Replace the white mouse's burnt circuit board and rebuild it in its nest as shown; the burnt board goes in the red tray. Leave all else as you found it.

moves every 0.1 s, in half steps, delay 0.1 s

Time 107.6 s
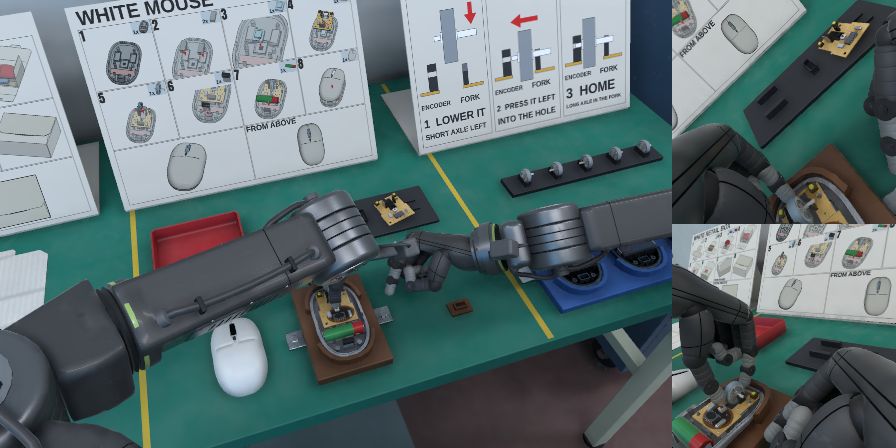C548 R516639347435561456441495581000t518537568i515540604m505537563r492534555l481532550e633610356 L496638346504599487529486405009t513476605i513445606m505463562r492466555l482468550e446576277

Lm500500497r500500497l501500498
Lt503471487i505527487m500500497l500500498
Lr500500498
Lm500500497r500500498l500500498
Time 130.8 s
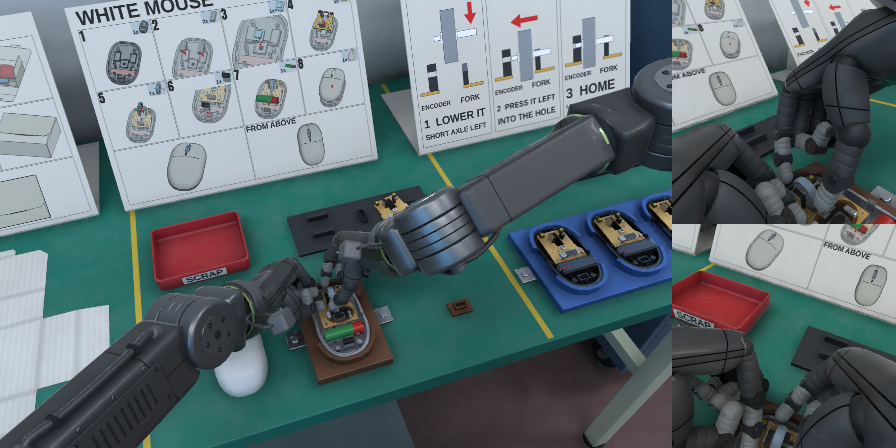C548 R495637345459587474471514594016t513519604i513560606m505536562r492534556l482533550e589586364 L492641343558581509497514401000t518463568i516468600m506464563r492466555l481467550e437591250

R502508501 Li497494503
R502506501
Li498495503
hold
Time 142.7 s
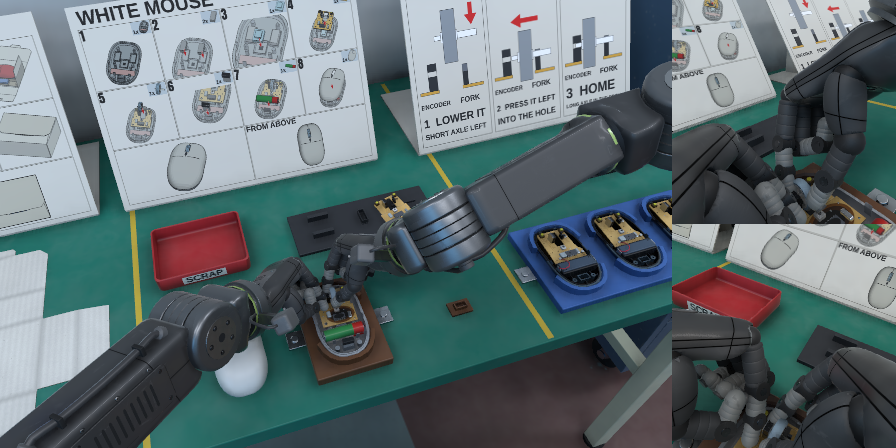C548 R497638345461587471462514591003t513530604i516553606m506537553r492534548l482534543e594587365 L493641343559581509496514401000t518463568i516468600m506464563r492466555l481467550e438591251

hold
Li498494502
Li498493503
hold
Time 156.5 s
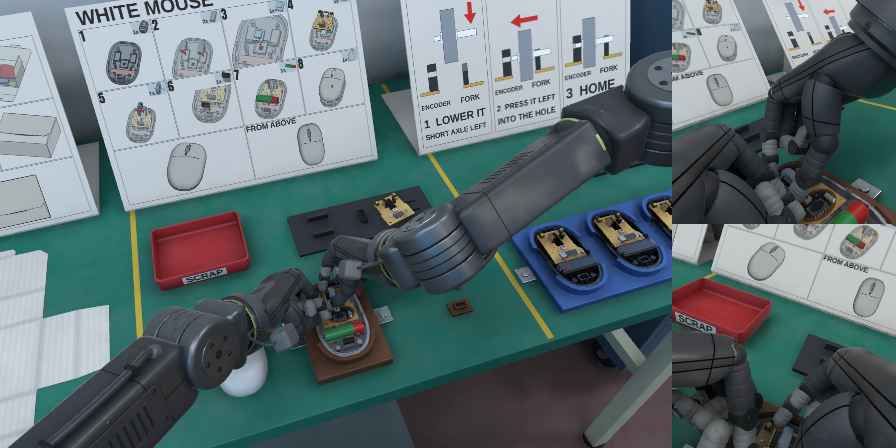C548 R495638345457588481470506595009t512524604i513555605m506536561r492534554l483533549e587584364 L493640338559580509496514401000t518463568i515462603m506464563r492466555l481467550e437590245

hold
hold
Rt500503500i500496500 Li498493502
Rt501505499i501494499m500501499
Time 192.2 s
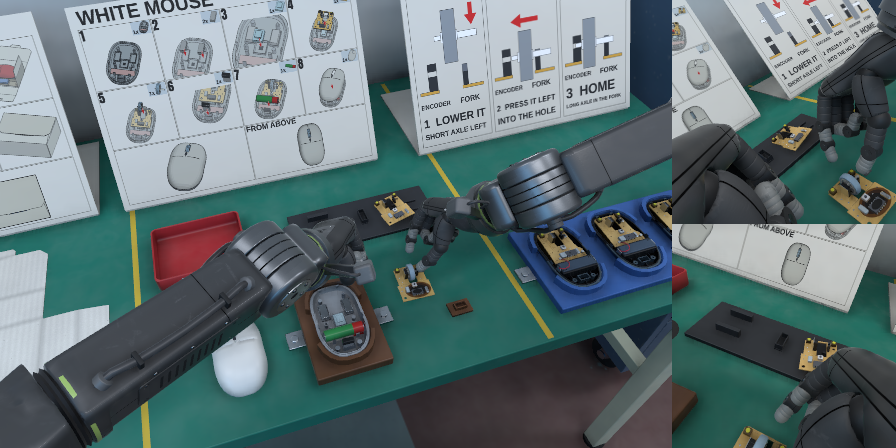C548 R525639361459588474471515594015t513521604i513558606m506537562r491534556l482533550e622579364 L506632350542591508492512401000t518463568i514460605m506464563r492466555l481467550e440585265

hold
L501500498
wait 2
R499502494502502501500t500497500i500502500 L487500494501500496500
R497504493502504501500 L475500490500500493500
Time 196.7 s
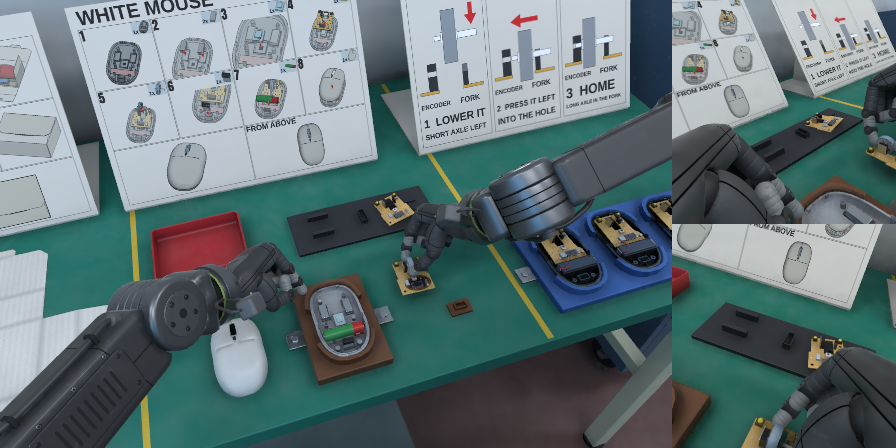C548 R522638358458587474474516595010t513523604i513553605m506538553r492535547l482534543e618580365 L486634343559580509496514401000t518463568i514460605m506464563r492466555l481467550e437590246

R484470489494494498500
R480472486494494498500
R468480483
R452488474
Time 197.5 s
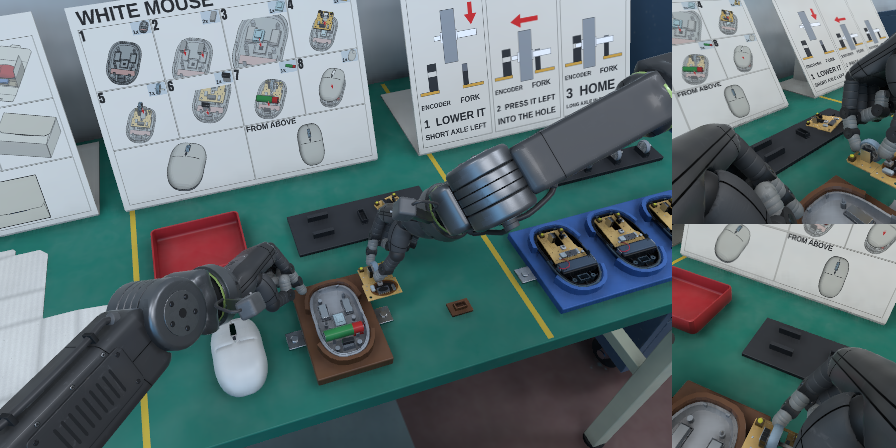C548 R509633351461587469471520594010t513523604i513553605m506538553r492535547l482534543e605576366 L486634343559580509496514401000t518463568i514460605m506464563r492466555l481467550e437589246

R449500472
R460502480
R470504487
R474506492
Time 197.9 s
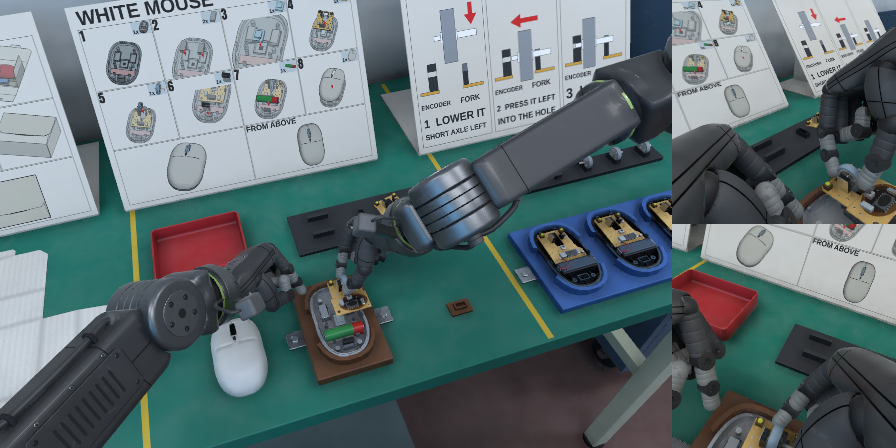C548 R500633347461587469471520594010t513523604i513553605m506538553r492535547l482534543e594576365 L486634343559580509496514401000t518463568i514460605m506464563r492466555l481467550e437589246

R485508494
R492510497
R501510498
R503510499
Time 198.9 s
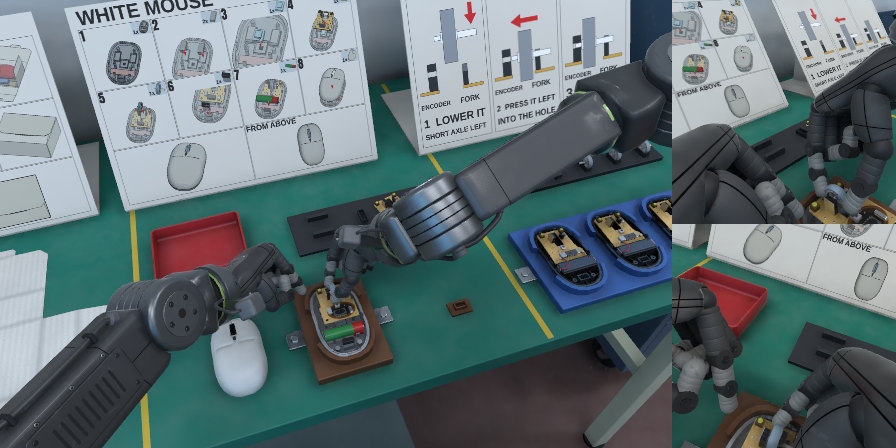C548 R496636346461587469471520594010t513523604i513553605m506538553r492535547l482534543e590578364 L486634343559580509496514401000t518463568i514460605m506464563r492466555l481467550e437589246

R502506501506500502500
R502506501
hold
R503502499502500501500
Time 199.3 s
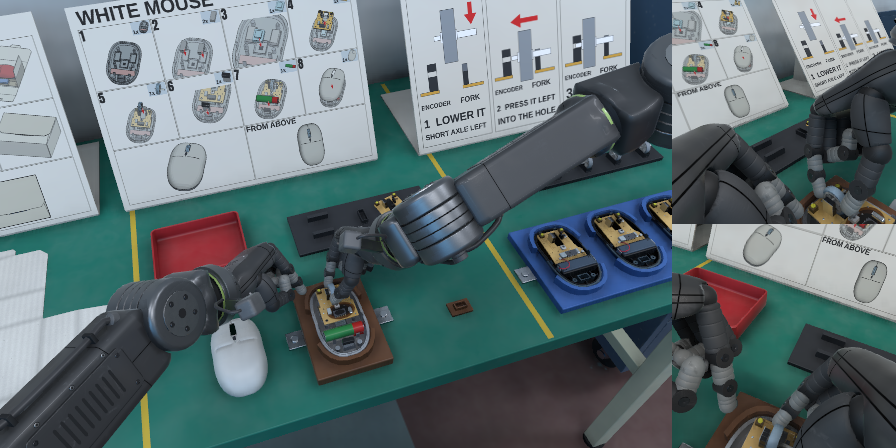C548 R496637346460587472471517594010t513523604i513553605m506538553r492535547l482534543e590579364 L486634343559580509496514401000t518463568i514460605m506464563r492466555l481467550e437589246

hold
hold
R501498498
hold
R501500498
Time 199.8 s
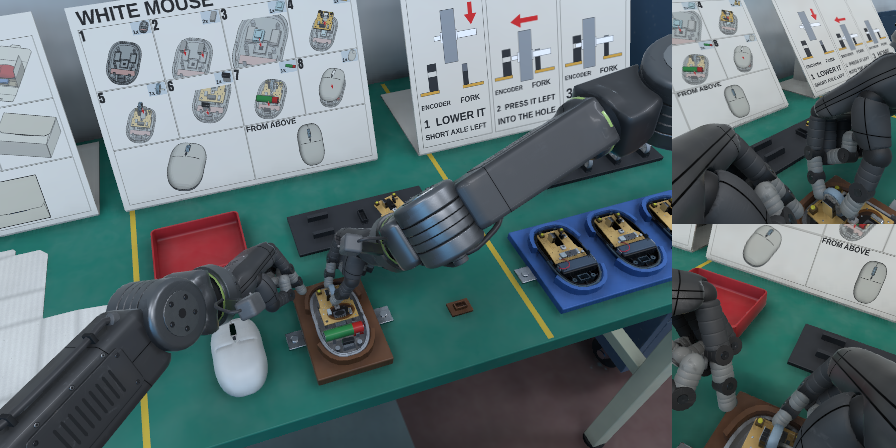C548 R496637346460587472471517594010t513523604i513553605m506538553r492535547l482534543e589579364 L486634343559580509496514401000t518463568i514460605m506464563r492466555l481467550e437589246

R503504499
R503506499
R502506501
R502506501
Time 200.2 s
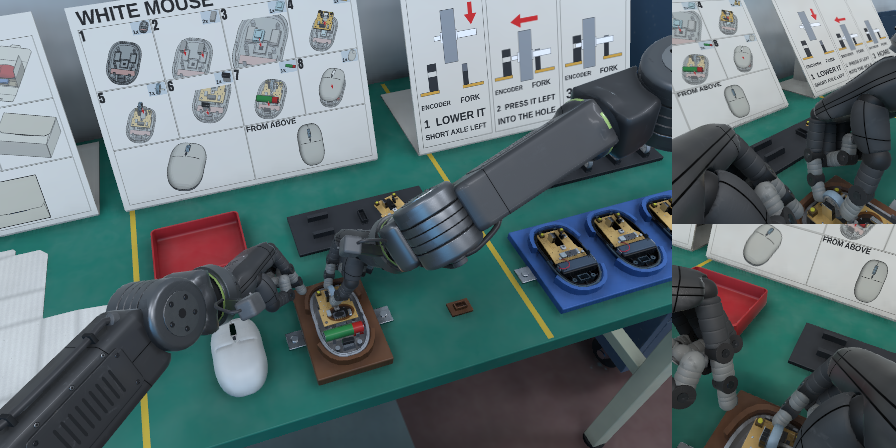C548 R496638346460587472471516594010t513523604i513553605m506538553r492535547l482534543e589580364 L486634343559580509496514401000t518463568i514460605m506464563r492466555l481467550e437589246

R501504498
hold
hold
R503500499
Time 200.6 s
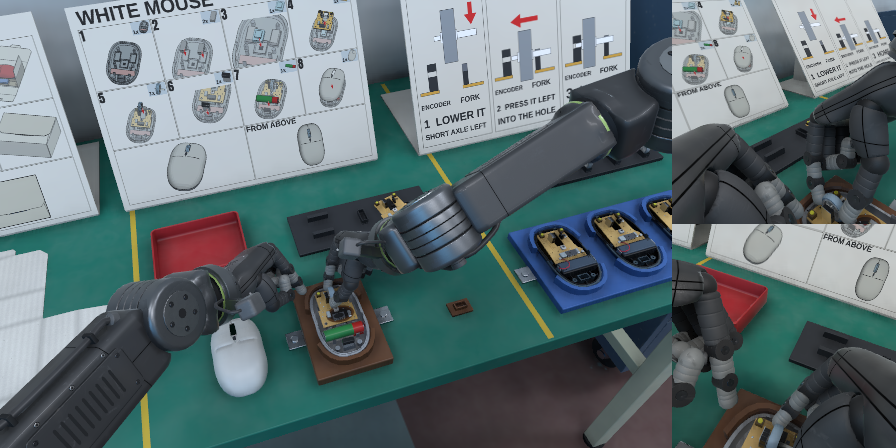C548 R496639347460587472471517594010t513523604i513553605m506538553r492535547l482534543e589580364 L486634343559580509496514401000t518463568i514460605m506464563r492466555l481467550e437589246

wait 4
R503500499
hold
hold
L512506501
L519512504
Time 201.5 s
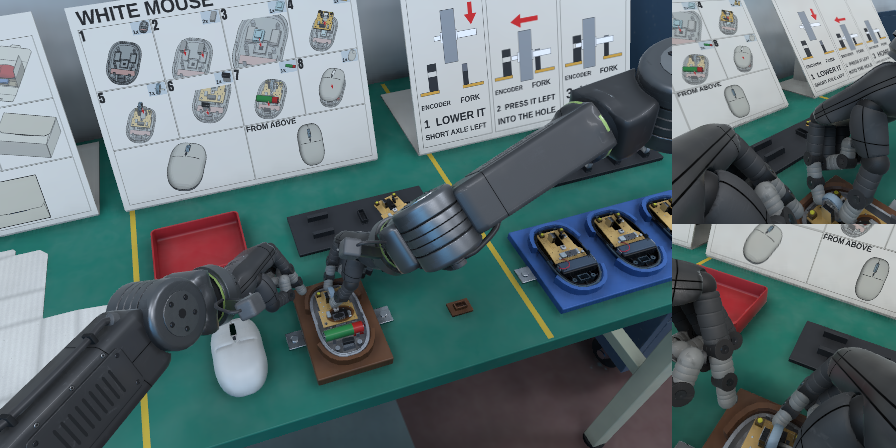C548 R496639347460587472471517594010t513523604i513553605m506538553r492535547l482534543e589580364 L486634343559580509496514401000t518463568i514460605m506464563r492466555l481467550e437589246

L528518505499500502500
L530518506
L523516506
R503500499 L514514505
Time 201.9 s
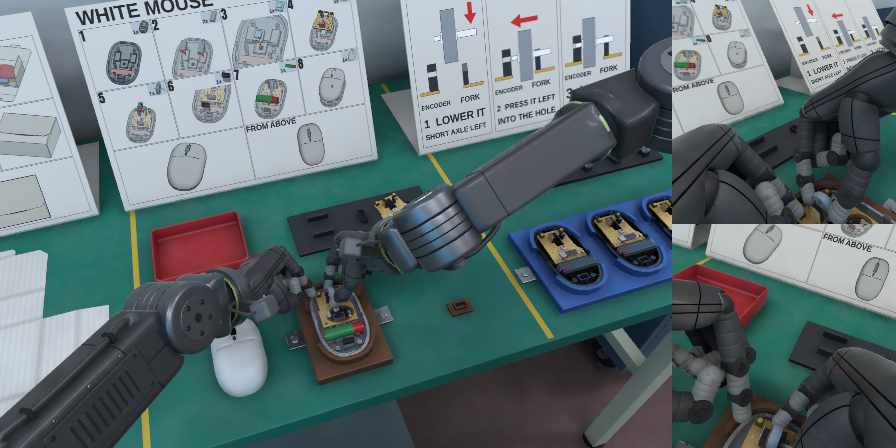C548 R496639347460587472471517594010t513523604i513553605m506538553r492535547l482534543e589580364 L489636344559581509496514401000t518463568i514460605m506464563r492466555l481467550e437589249

L506512502
L504510501
hold
L503502499
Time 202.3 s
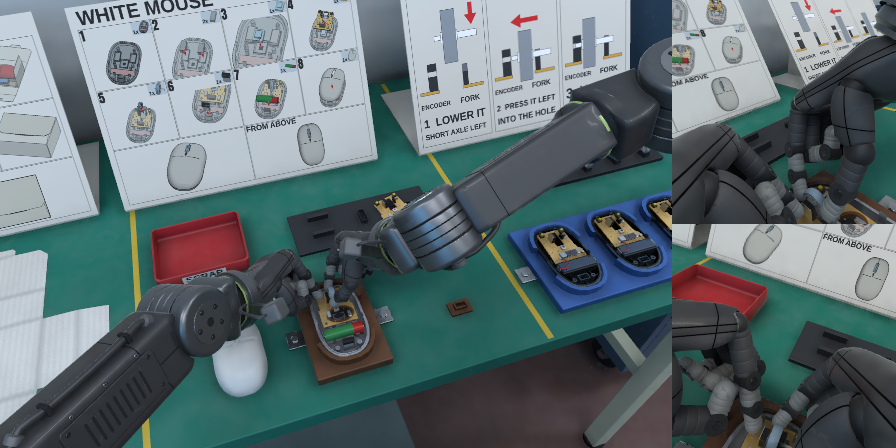C548 R496639347460587472471517594010t513523604i513553605m506538553r492535547l482534543e589580364 L491639345558581509496514401000t518463568i514460605m506464563r492466555l481467550e437590250

L503500499
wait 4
L504498501
hold
Rt500514496i502488497r500501499l500501500
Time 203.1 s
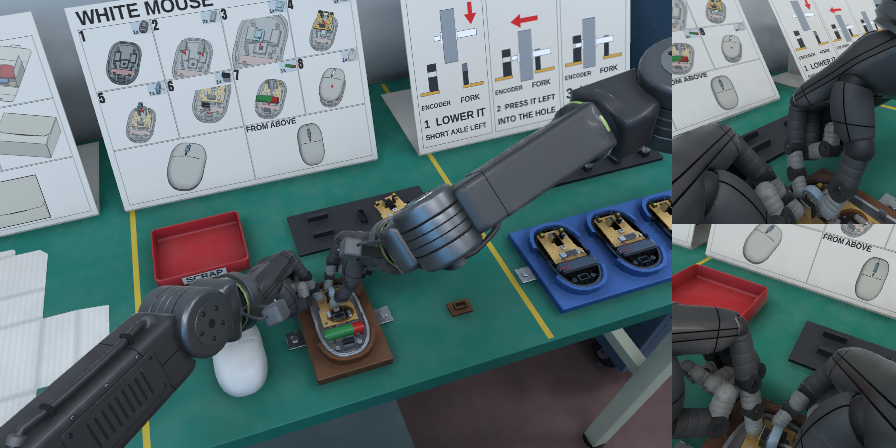C548 R496639347460587472471517594010t513523604i513553605m506538553r492535547l482534543e589580364 L491639345558581509496514401000t518463568i514460605m506464563r492466555l481467550e437590251

hold
Li500501500
hold
Li500499500
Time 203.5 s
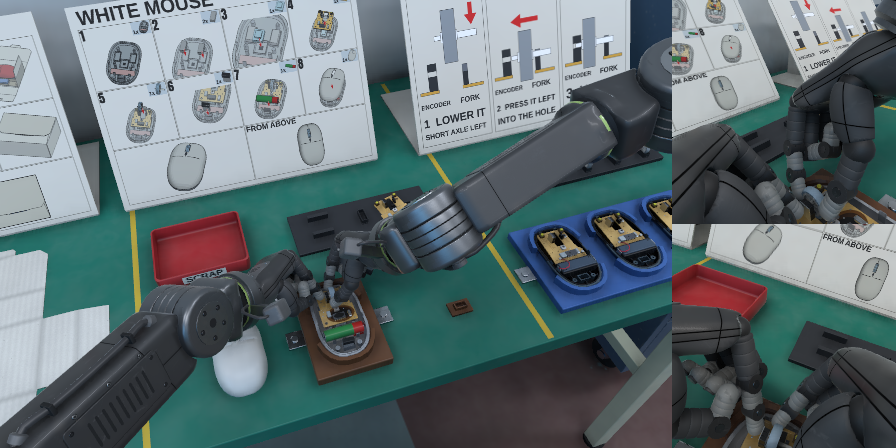C548 R496639347460587472471516594010t513523604i513553606m506538553r492536547l482535543e589580364 L491639345558581509496514401000t518463568i514460605m506464563r492466555l481467550e437590251

L503502499i500499500
L503506499
L501512498
L501512498i500499500
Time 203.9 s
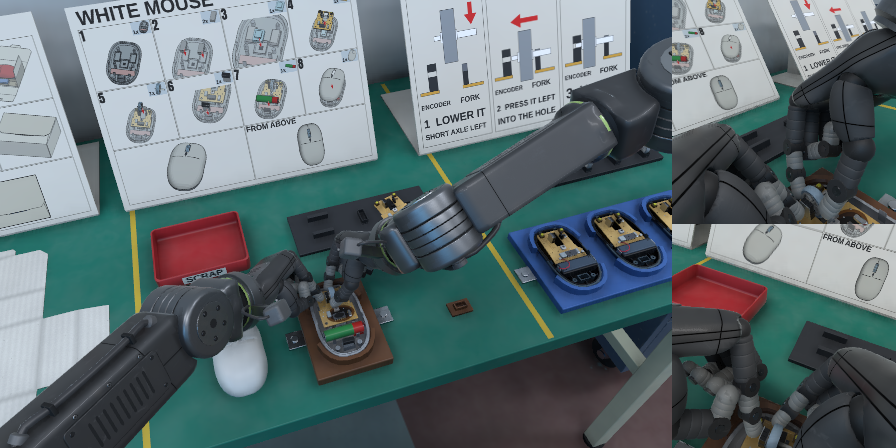C548 R496639347460587472471516594010t513523604i513553606m506538553r492536547l482535543e589580364 L491640345558581509496514401000t518463568i515462604m506464563r492466555l481467550e437590251

L501514498
L501516498i500499500
L501514498
L501512498i499499500
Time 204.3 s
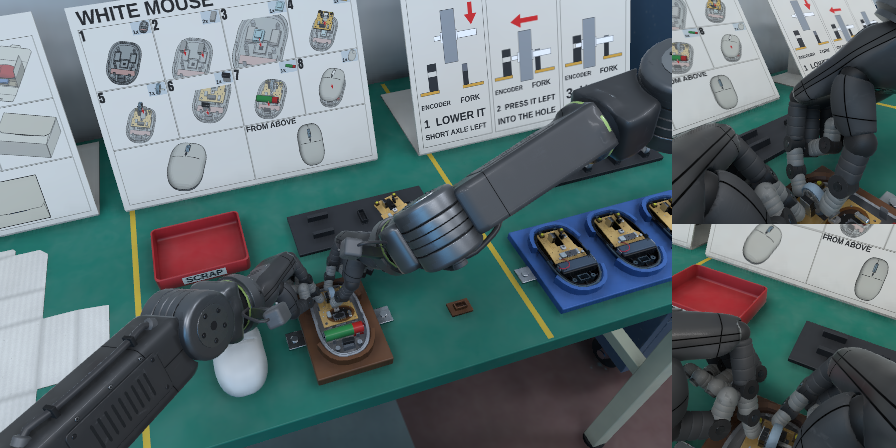C548 R496639346460587472471516594010t513523604i513553606m506538553r492536547l482535543e589580364 L491641345559581510496515401000t518463568i515463604m506464563r492466555l481467550e438591251

hold
Li499498501
L501510498
Li499497501
Li499496501
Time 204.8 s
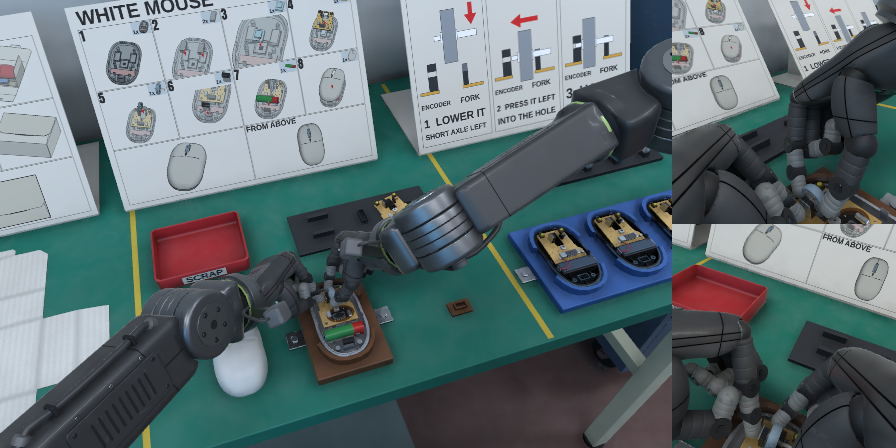C548 R496639347460587472471516594010t513523604i513553606m506538553r492536547l482535543e589580364 L491640345559581509496515401000t518463568i515463604m506464563r492466555l481467550e438591251

Li499495501
hold
hold
Rt501521493i503481492r500500501 Li498494502
R503500499t502526489i504475488
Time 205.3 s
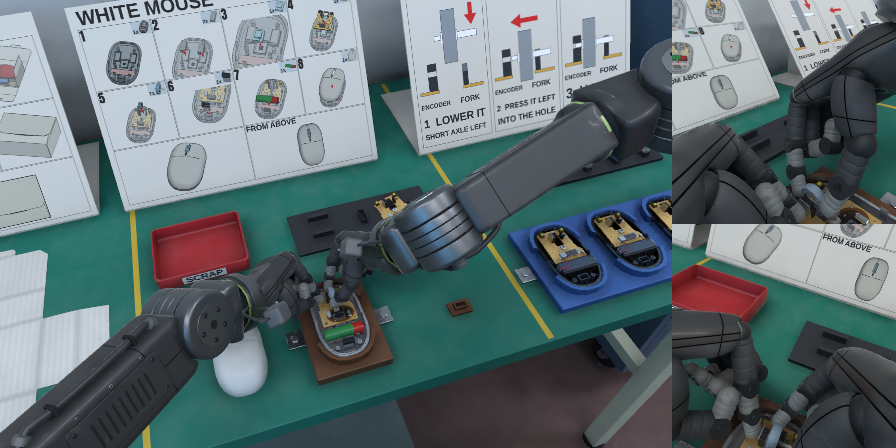C548 R496639347460587472471516594010t513523604i513553606m506538553r492536547l482535543e589580364 L491640345559581509496515401000t518463568i515463604m506464563r492466555l481467550e438591251

Rt502527489 Li498493502
Rt503529488i505472487 Li498492502
Ri504471486r500500499
hold
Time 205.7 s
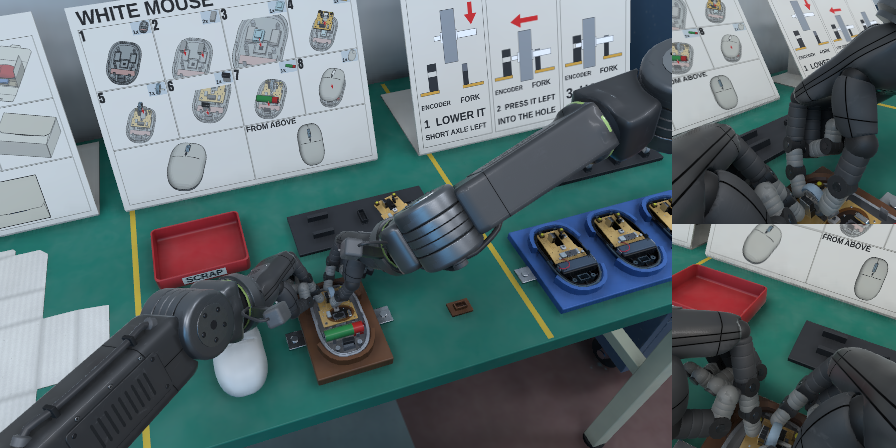C548 R496639346460587472471516594009t513524604i514553606m506538553r492536547l482535543e589580364 L491640345559581509496515401000t518463568i515462604m506464563r492466555l481467550e438591251

R502500501t502527489i505473488
Rt501526489i504474488 Li498492502
Rt501525490i504475489 Li498491502
Rt501524491i504476490
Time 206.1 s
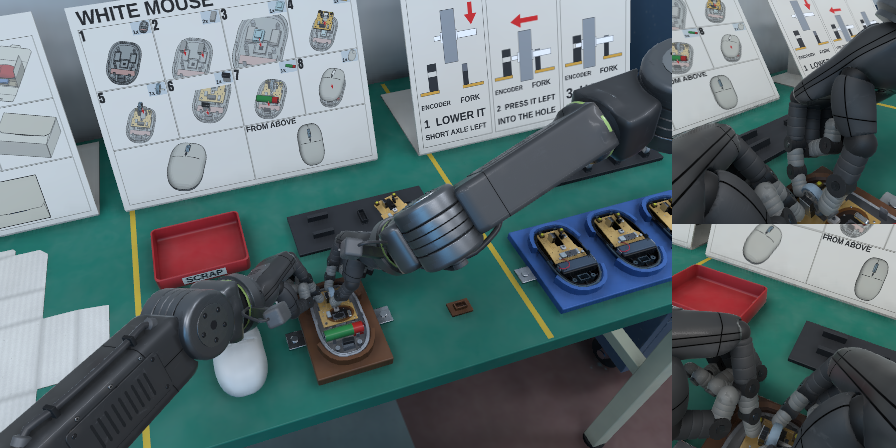C548 R496638346460587472471516594009t513524604i513553606m506538553r492536547l482535543e589580364 L491640345559581509496515401000t518463568i515462604m506464563r492466555l481467550e438591251

Rt501523491i503477490
Li498491502
Rt501522492i503478491 Li498490502
hold
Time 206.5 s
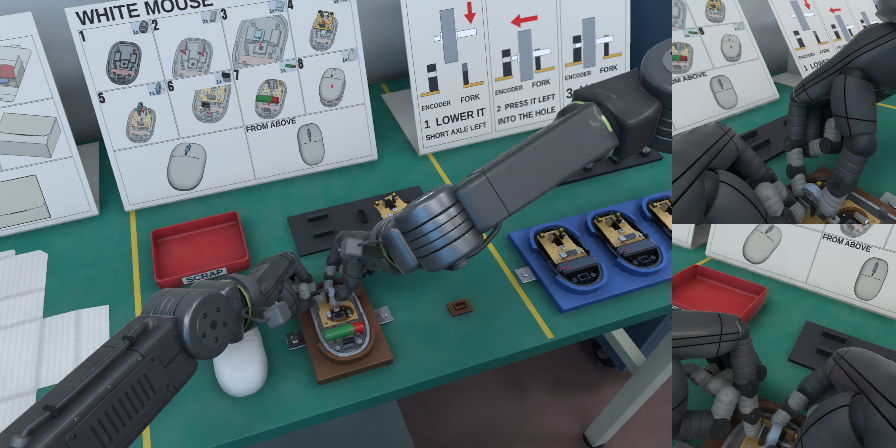C548 R496638346460587472471516594009t513524604i514553606m506538553r492536547l482535543e589580364 L491640345559581509496515401000t518463568i515462604m506464563r492466555l481467550e438591251

R502500501500498500500
R503500502500496500500e504492501 Li498490502
R506500502500492500500 Li498489502
R508500503500490500500
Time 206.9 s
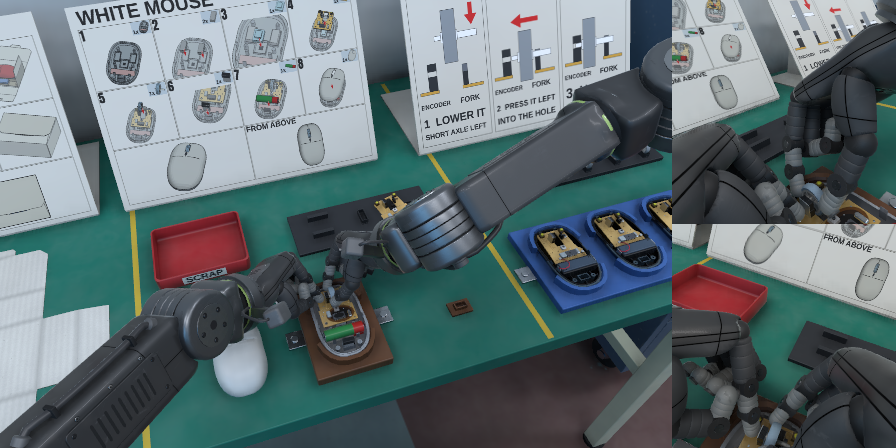C548 R497639347460587472470516594009t514524604i515553606m506538553r492536547l482535543e590580364 L491640345559581509496515401000t518463568i515462604m506464563r492466555l481467550e438591251

R506498502500490500500
Li497488502
hold
hold
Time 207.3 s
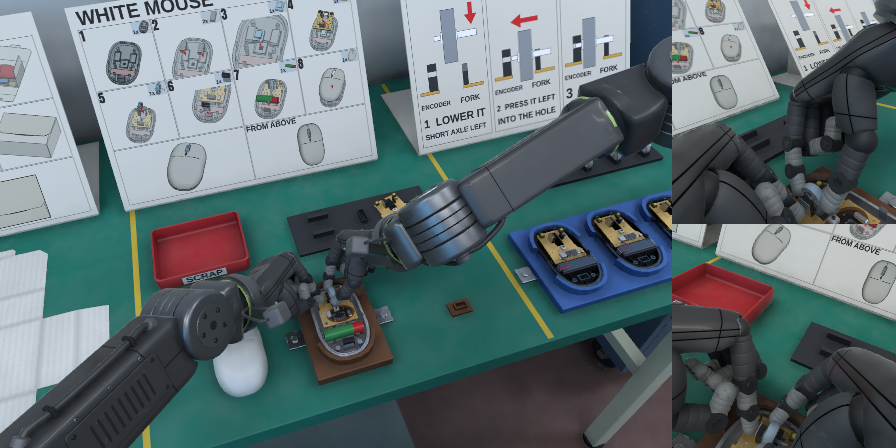C548 R497638347461587470465516592009t516525604i516553606m506538553r492536547l482535543e591579364 L491640345559580509496515401000t518463568i515462604m506464563r492466555l481467550e438591251

Li497488502
Li497487503
hold
Li497486503
Li497486503
Li497485503
R506500502t500528487i503470485
Rt500530486i503468483
R508502503i504468483
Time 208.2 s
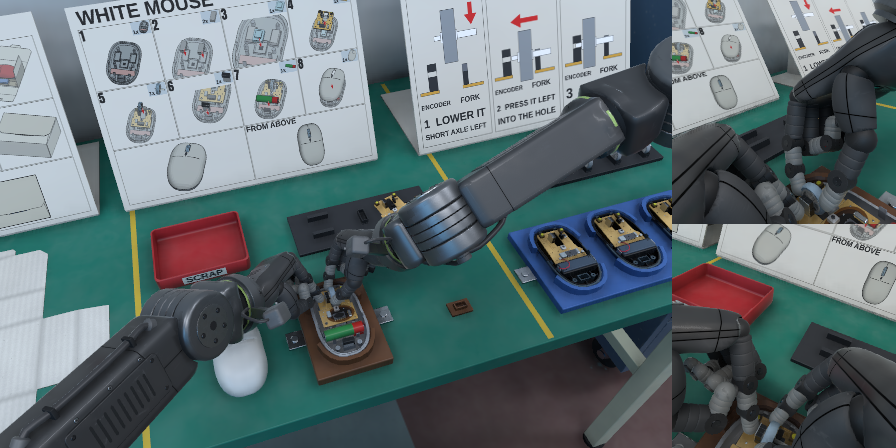C548 R497638347461587470465516592008t516525604i515553606m506538553r492536547l482535543e591579364 L491640345559580509495515401000t518463568i515461604m506464563r492466555l481467550e438591251

R508504503t500530486
R508504503
R508504503 L502510501
hold
hold
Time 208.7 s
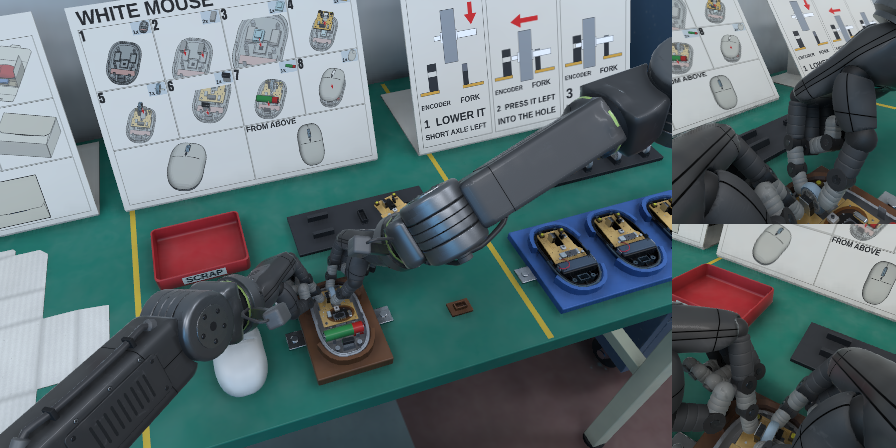C548 R497638347461587470465516592008t516525604i514553606m506538553r492536547l482535543e592579365 L491640345559580509496515401000t518463568i515460604m506464563r492466555l481467550e438591251

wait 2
R509502504
R509502504500498500500
R511500505500496500500t498530486
R511500505500494500500
hold
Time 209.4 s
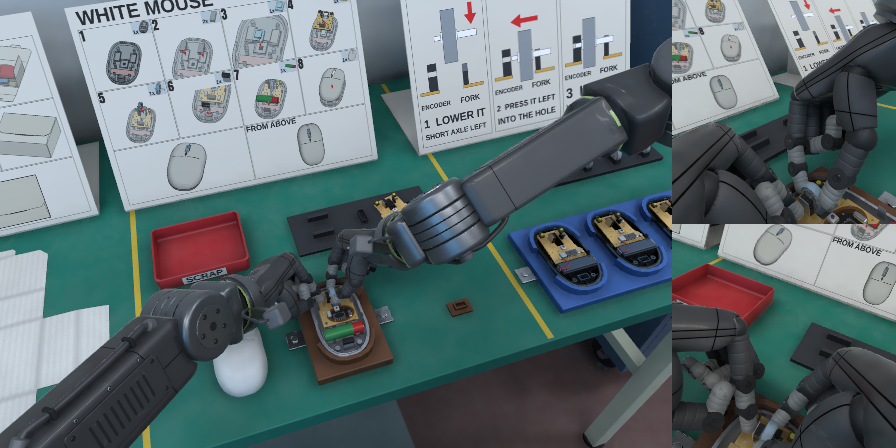C548 R498638347461587469464516592007t517526604i514553606m506538553r492536547l482535543e592579365 L491640345559580509496515401000t518463568i515460604m506464563r492466555l481467550e438591251

hold
hold
Rt496529486i505468483
Rt501519490i505476486
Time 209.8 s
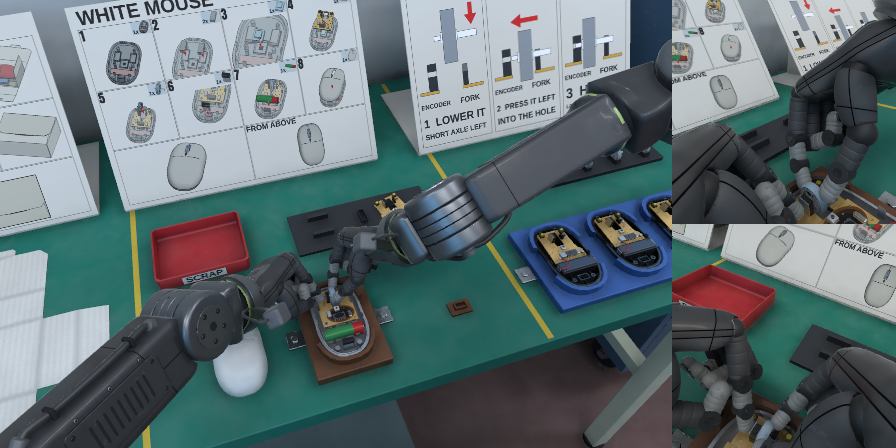C548 R499638348462587469462516591000t515534602i514547604m506538553r492536547l482535543e594579365 L491640345559580509496515401000t518463568i515461604m506464563r492466555l481467550e438591251

Rt503515493i505476486
hold
Rt500491506i499501502m499498510r500498509l501497507
Rt500493506i500500502
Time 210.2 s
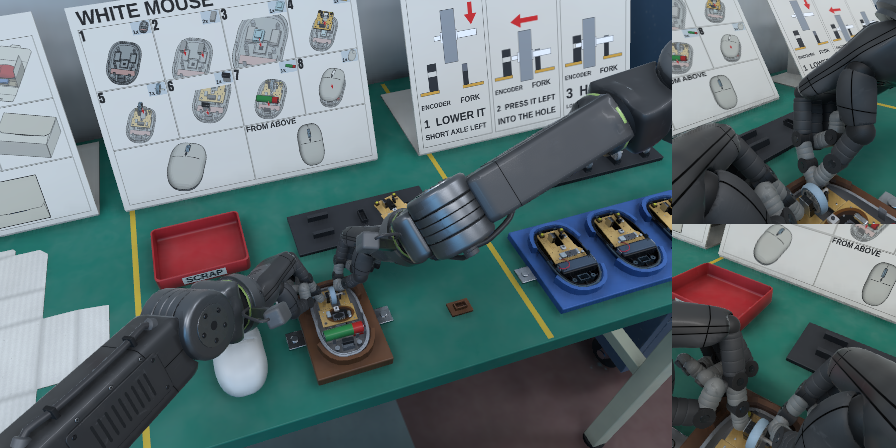C548 R499638348462587469462516591000t512541599i514545604m506538553r492536547l482535543e594579365 L491640345559581509496515401000t518463568i515461604m506464563r492466555l481467550e438591251

Rt500494505i500497501
Rt500487504i500499500m500500502r500500502
R501504496503502499500t500477503i499508499m500501500
R502502494504506501500t501470502i500509498
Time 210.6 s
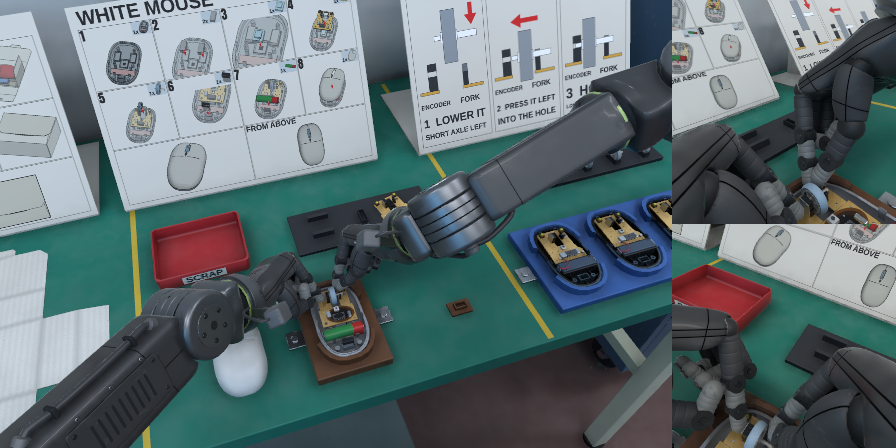C548 R499638348462587469462516591000t513541602i513550607m505536563r492534555l482532550e594579365 L491640345558581509496514401000t518463568i515461604m506464563r492466555l481467550e438591251

R502500489508508503500t500468502
R502500489509510504500t500470501
R502498494511510502500t499497500
R502498497511510502500t499508501
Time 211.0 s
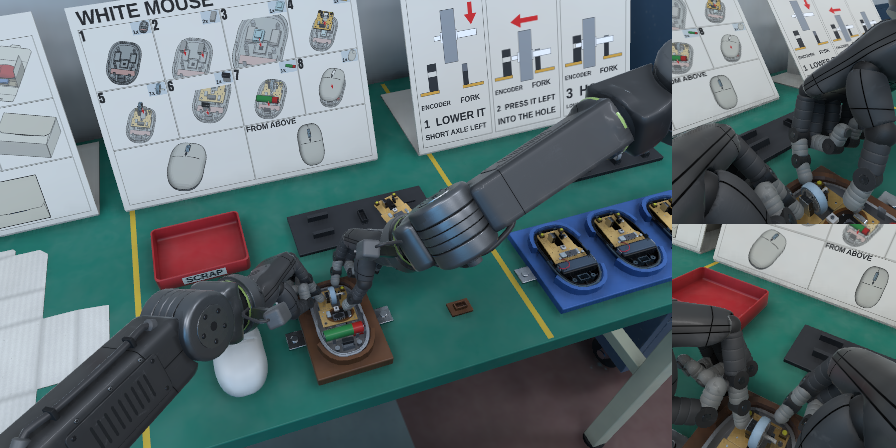C548 R499638347460588474466512593024t513511604i513558605m505537562r492534555l482532550e593579365 L491640345559581509496515401000t518463568i514460604m506464563r492466555l481467550e438591251

R498500496t499511501
R491502496t500507500
R483504496
R482504495
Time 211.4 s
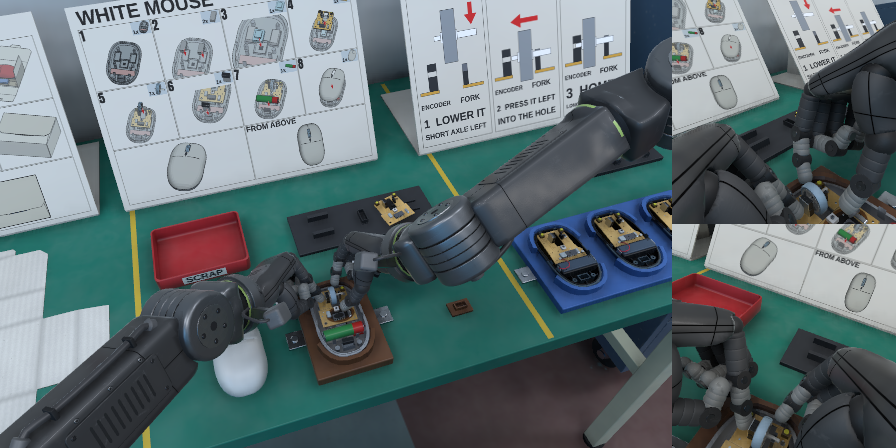C548 R499638346458588480470507595017t512518605i513558605m505537562r492534555l482532550e590580364 L491640345559581509496515401000t518463568i515460604m506464563r492466555l481467550e437591251

R483504496
R488502496
R491502496
R492502497
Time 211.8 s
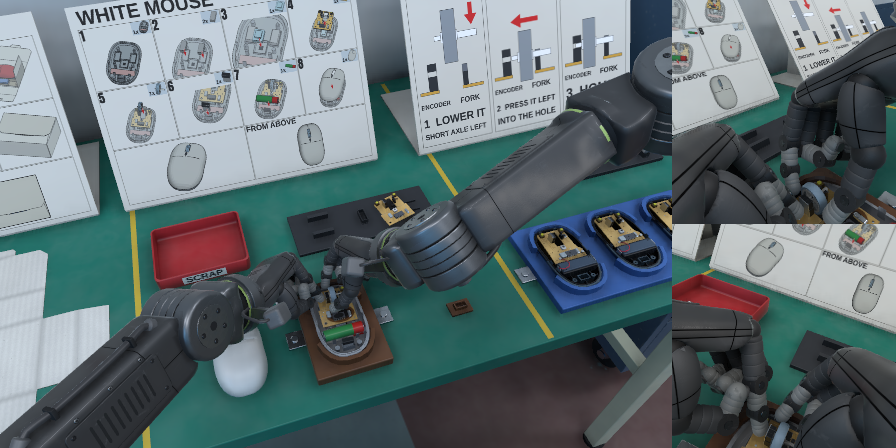C548 R495639345458589480470507595016t513520604i513558605m505537562r492534555l482532550e587580364 L491640345559581509496515401000t518463568i515460604m506464563r492466555l481467550e438591251

R495502497
hold
hold
hold
R499502502t501506499i500494499m500500499r500500499
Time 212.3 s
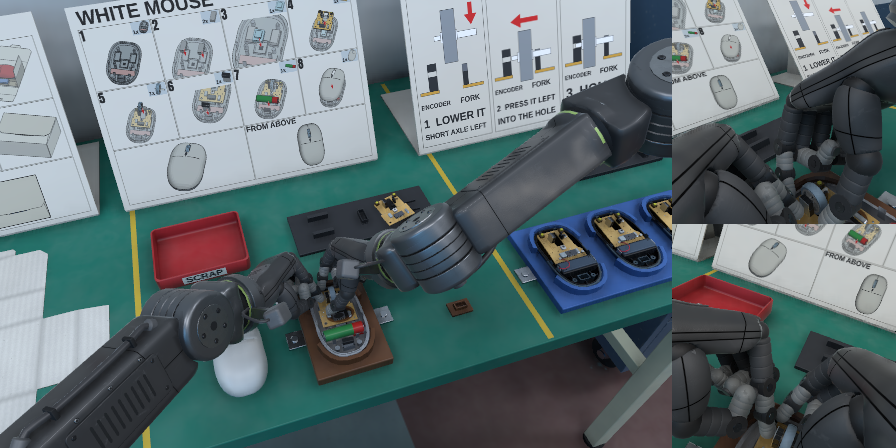C548 R494639345458588480470507595015t512520604i513559605m505537562r492534555l482532550e586580363 L491640345558581509496515401000t518463568i515460604m506464563r492466555l481467550e438591251

R498502503t502512497i501487497m500500497r500500497l500500498
Rt502515496i502486496
Rt502513496i502487496m500500497l501500498
Ri502488496m500500497r500500498l501500498
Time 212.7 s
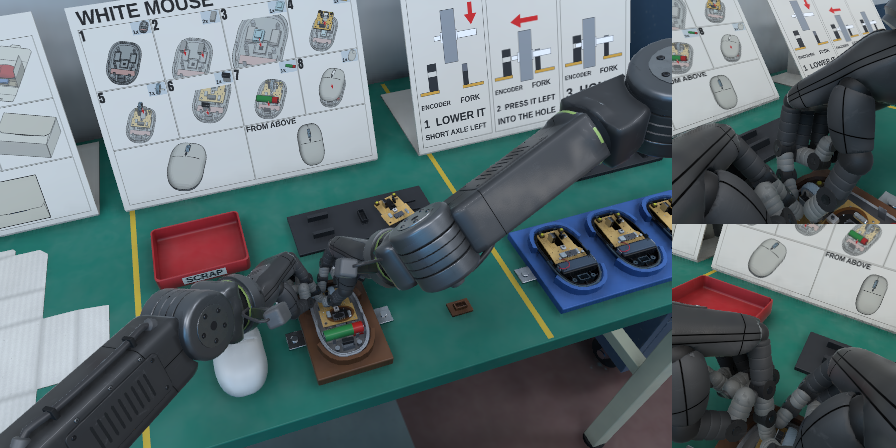C548 R494639345458588480470507595003t514530602i513553604m505537559r492534553l482532548e586580363 L491640345559581509496515401000t518463568i515461604m506464563r492466555l481467550e438591251

Rr500500498
Rm500500497r500500498l500500498
Rr500500498l500500498
Rm500500498r500500498
Rm500500498r500500498
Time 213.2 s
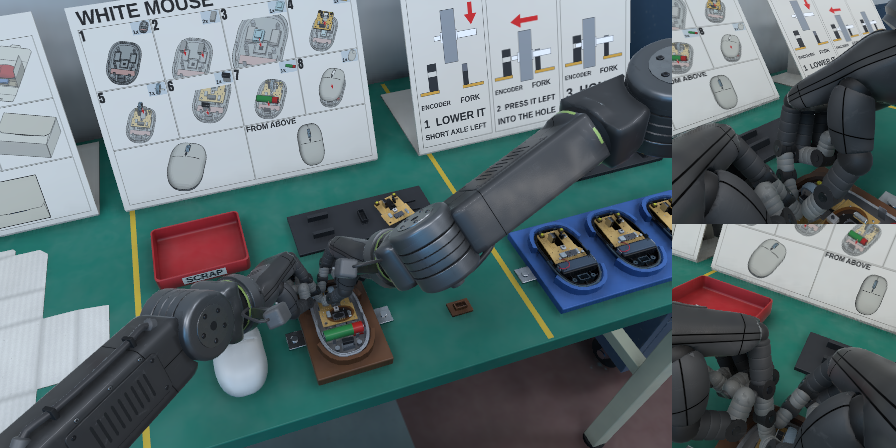C548 R494639345458589480470507595002t514531602i513553604m505537555r492534550l483532545e586580363 L491640345559581509496515401000t518463568i515461604m506464563r492466555l481467550e437591251

Rl500501499
Rm500501498r500501498
hold
Rl500501499
R504500501r499501499
R507500500
R511500502l500501500
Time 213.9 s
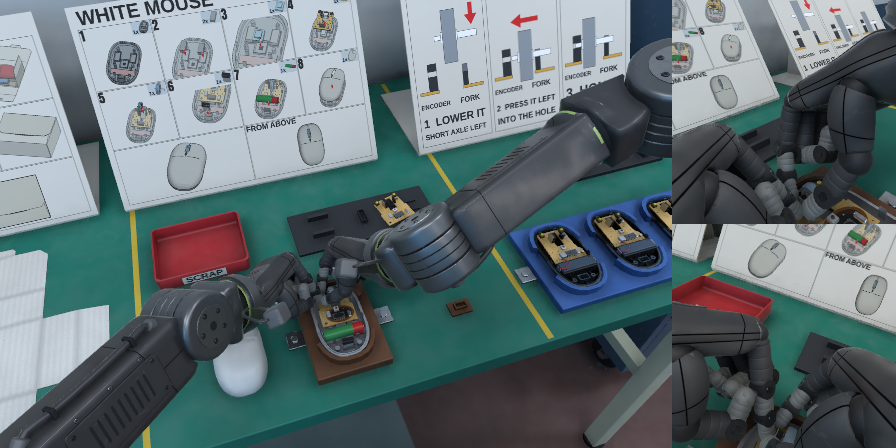C548 R494639345458588480470507595002t514531602i514553604m505538553r492535547l482534543e586580363 L491640345559581509496515401000t518463568i515461604m506464563r492466555l481467550e438591251

R512500504r500501500
R509500504l500501500
Rt499509498i502489497
Rt498510497i501489496
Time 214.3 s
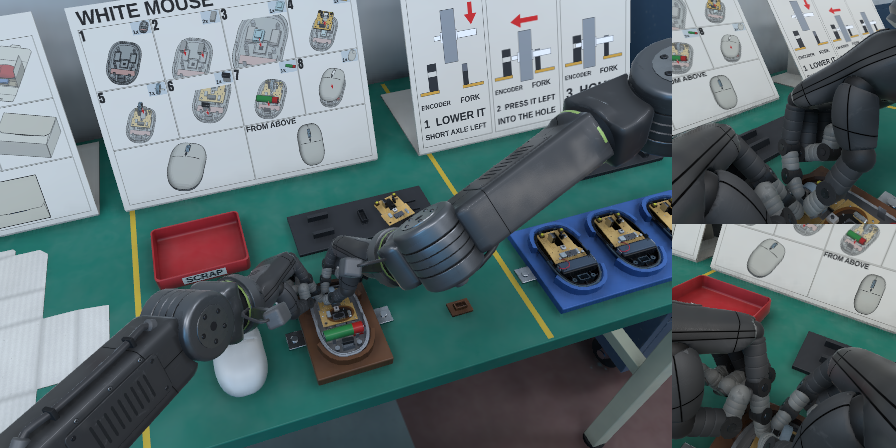C548 R495639346458588480470507595000t516531602i514549603m505538552r492536547l482535543e587580364 L491640345559580509496515401000t518463568i515460604m506464563r492466555l481467550e438591251

Rt498511497
Rt498512496i501488496
hold
hold
Rt498513495i502487495
